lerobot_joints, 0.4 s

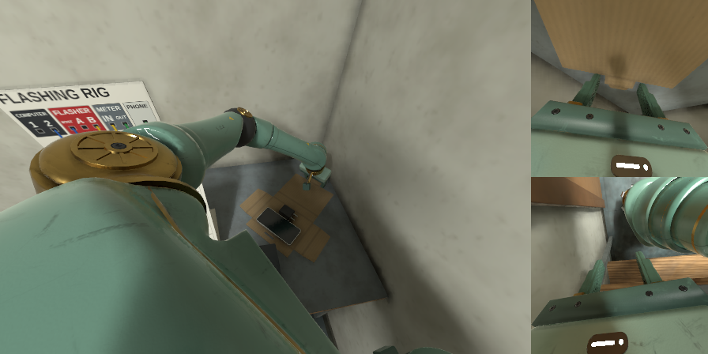R joints 5 19 -44 127 76 -148 42, 251 -112 860, 0 1 -100, -94 34 0, 56. L joints 69 40 -101 62 76 -48 64, 581 358 816, 36 8 -93, -21 98 0, 66. Torso joints 403. Base. Head 53 48. Camera 92 63 1438, 40 53 -75, 80 -60 0
{"right_j1.pos": 5.4, "right_j2.pos": 19.3, "right_j3.pos": -44.2, "right_j4.pos": 126.6, "right_j5.pos": 76.0, "right_j6.pos": -147.8, "right_j7.pos": 41.9, "right_grip.pos": 51, "left_j1.pos": 68.7, "left_j2.pos": 40.1, "left_j3.pos": -100.6, "left_j4.pos": 62.3, "left_j5.pos": 76.3, "left_j6.pos": -48.2, "left_j7.pos": 63.8, "left_grip.pos": 60, "t1.pos": 402.8, "forward.pos": 0.0, "left.pos": 0.0, "turn_left.pos": 0.0, "pan.pos": 52.9, "tilt.pos": 48.5}

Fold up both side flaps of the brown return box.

{"right_j1.pos": 5.4, "right_j2.pos": 19.4, "right_j3.pos": -44.2, "right_j4.pos": 126.2, "right_j5.pos": 75.3, "right_j6.pos": -146.8, "right_j7.pos": 41.1, "right_grip.pos": 51, "left_j1.pos": 75.3, "left_j2.pos": 42.8, "left_j3.pos": -100.5, "left_j4.pos": 66.4, "left_j5.pos": 90.2, "left_j6.pos": -60.1, "left_j7.pos": 60.5, "left_grip.pos": 60, "t1.pos": 404.7, "forward.pos": 0.1, "left.pos": 0.0, "turn_left.pos": 0.0, "pan.pos": 52.8, "tilt.pos": 48.4}
